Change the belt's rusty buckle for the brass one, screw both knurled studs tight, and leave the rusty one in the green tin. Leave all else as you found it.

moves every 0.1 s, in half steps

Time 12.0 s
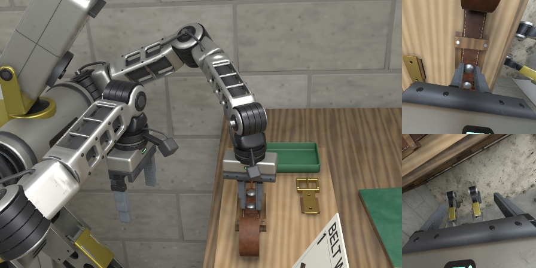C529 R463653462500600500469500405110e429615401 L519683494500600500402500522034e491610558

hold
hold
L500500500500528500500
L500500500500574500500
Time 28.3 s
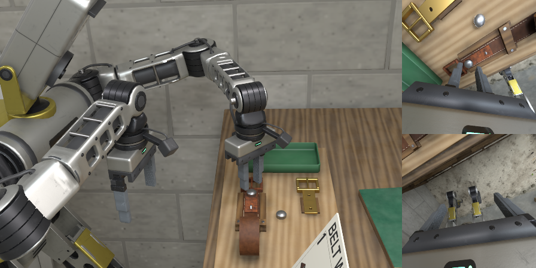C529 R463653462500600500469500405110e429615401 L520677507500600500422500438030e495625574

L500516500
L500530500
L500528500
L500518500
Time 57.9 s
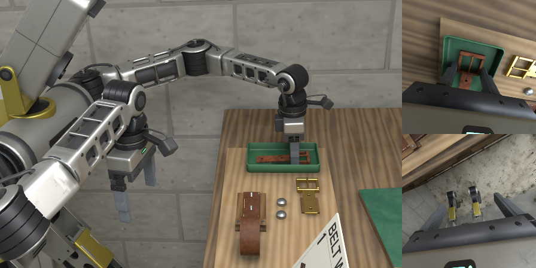C529 R463653462500600500469500405110e429615401 L551685543505600499489500401051e492631590

L500504500500500500510
hold
hold
hold
hold
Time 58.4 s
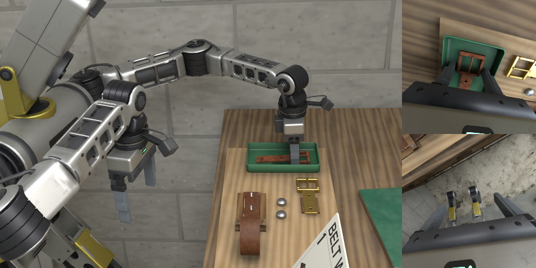C529 R463653462500600500469500405110e429615401 L551685543505600499489500401061e492631590

L500480500
L500458496500496500500
L501452482500484500500
L503464466500468502507e507474463
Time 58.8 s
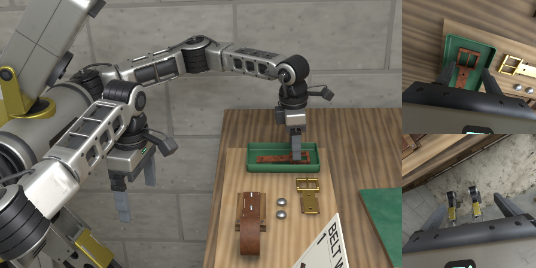C529 R463653462500600500469500405110e429615401 L551677541505600499497499400061e493628588

L504482453500442502500
L506494445500418502500
L505504443500406504500
L505506443498402504500
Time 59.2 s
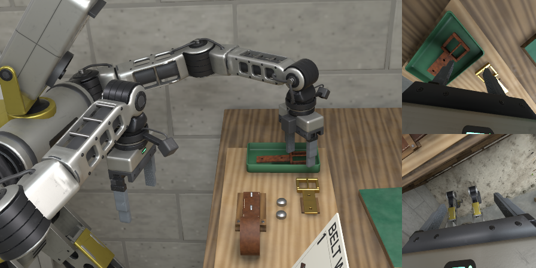C529 R463653462500600500469500405110e429615401 L552676529502600502556501417068e495625576

L505504443498404502500
L507504443498404500500
L505506443498408500500
L506504445498416500500
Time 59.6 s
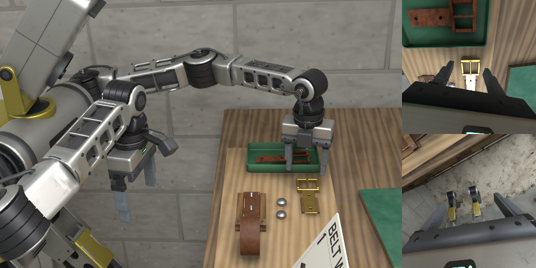C529 R463653462500600500469500405110e429615401 L554677517500600501596501473068e496626561

L504502453498444500500
L505502463498474498500
L504502480
L502502494
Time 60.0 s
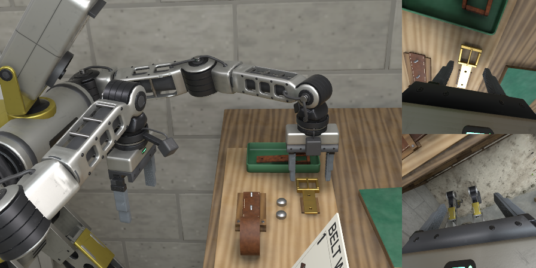C529 R463653462500600500469500405110e429615401 L554678510500600500600500492068e495628552

L500500500500500500500
L500500502
hold
hold
L498520506500502500500
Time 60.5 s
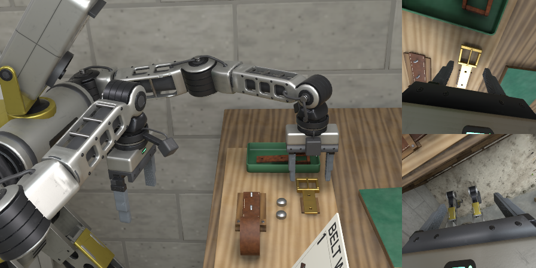C529 R463653462500600500469500405110e429615401 L554678510500600500600500492068e496628552

L495540512500504500500
L495540510
L498526504
L500514500
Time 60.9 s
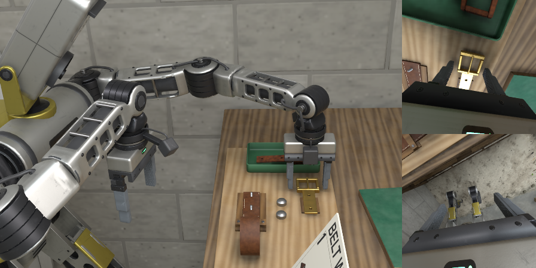C529 R463653462500600500469500405110e429615401 L554685512500600500600500490068e497631556

L500506500
hold
L500500500500500500460
L500500500500500500460
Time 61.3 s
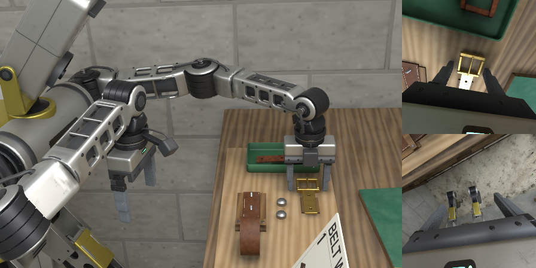C529 R463653462500600500469500405110e429615401 L554686512500600500600500490059e497631556

L500500500500500500460
L500500500500500500490
L500500500500500500490
L500500500500500500490
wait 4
L494482498
L482464499
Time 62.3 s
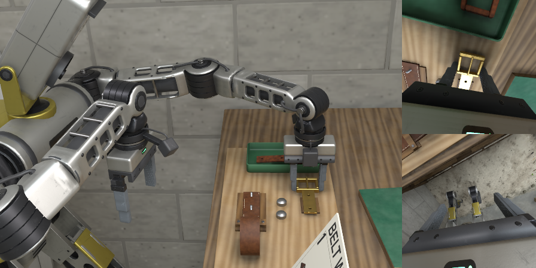C529 R463653462500600500469500405110e429615401 L553685512500600500600500490051e497630557

L456466504
L430480508
L413492511e494476579
L404496510
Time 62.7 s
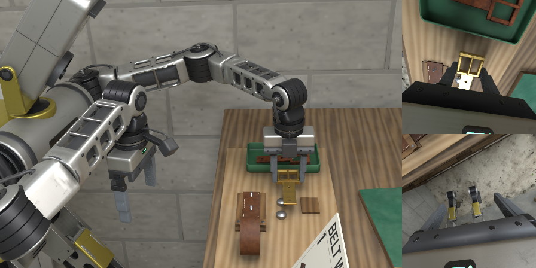C529 R463653462500600500469500405110e429615401 L540680513501600500600499490051e496625571

L408502510
L420504509
L442506505
L464510503
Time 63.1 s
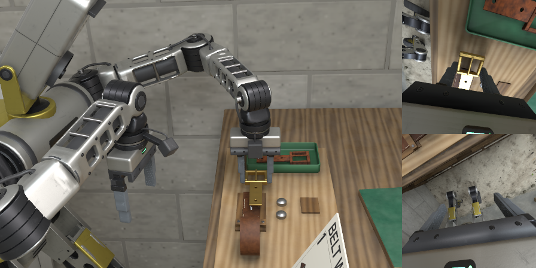C529 R463653462500600500469500405110e429615401 L523681515501600500600499490051e494623581

L482510501
L494504500
hold
hold
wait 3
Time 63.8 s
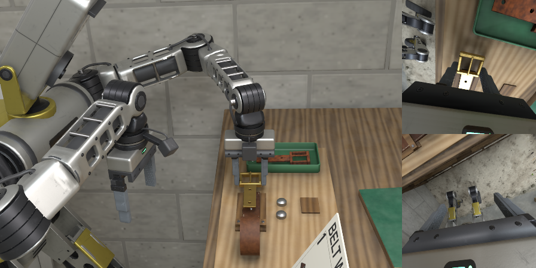C529 R463653462500600500469500405110e429615401 L520682515500600500600500490051e494624582

L504504502
L506508502
L504510502500498500500
L502508500
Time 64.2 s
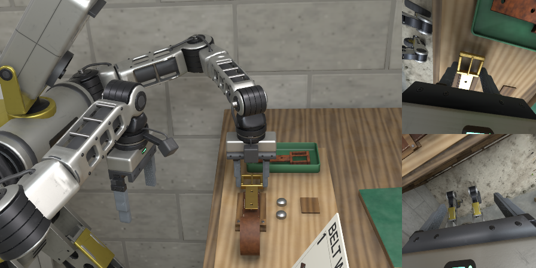C529 R463653462500600500469500405110e429615401 L521684515500600500600500491051e494625582

L500504500
hold
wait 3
L500504500
L498508500
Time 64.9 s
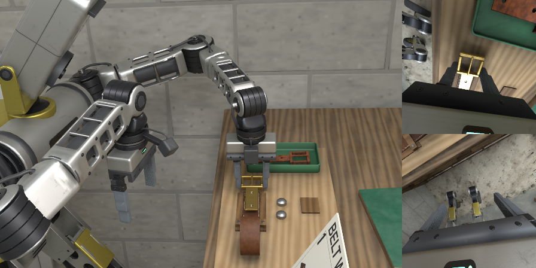C529 R463653462500600500469500405110e429615401 L521684515500600500600500491051e494625582

L498510500
L500508500
hold
L500502500500500500515
hold
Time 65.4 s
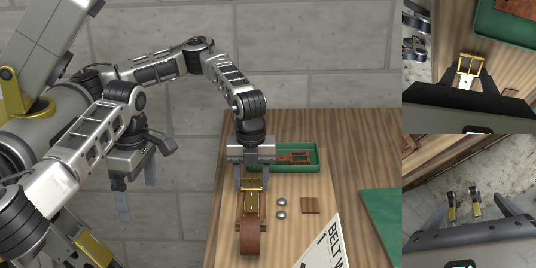C529 R463653462500600500469500405110e429615401 L521686515500600500600500491051e494626582

hold
hold
hold
hold
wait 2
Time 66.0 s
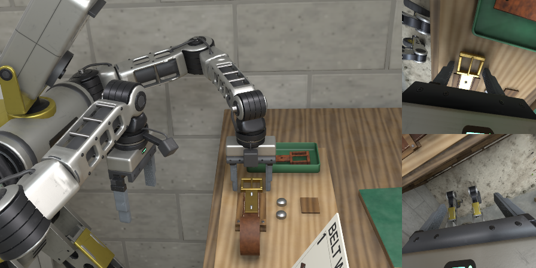C529 R463653462500600500469500405110e429615401 L521686515500600500600500491066e494626582

L500482500
L504466498500496500500
L517466485500476500500
L532478469500452500468
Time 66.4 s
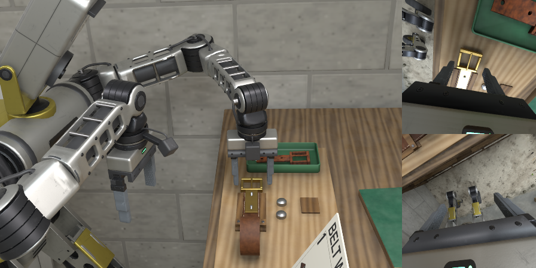C529 R463653462500600500469500405110e429615401 L522681515500600500600500494066e494624580

L539492459500430500500
L541500457500416500500e505492439
L541502459500412500500
L541498461500418498500
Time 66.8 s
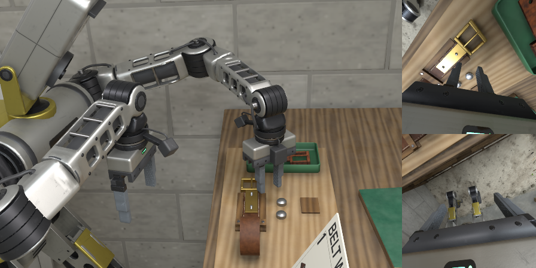C529 R463653462500600500469500405110e429615401 L532680505500600500584500555034e495622567

L531500467500444500500
L522500476500472500500
L511500487
hold
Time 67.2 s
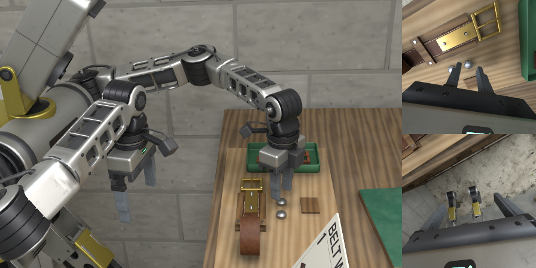C529 R463653462500600500469500405110e429615401 L537680500499600500566500575034e496623559

hold
hold
hold
L502516498
L502530498
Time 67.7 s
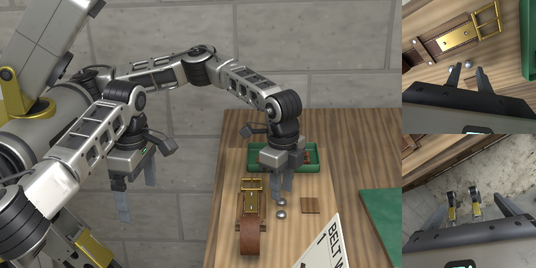C529 R463653462500600500469500405110e429615401 L537681500500600500566500575034e496624559

L500530498
L500520500
L500510500
hold
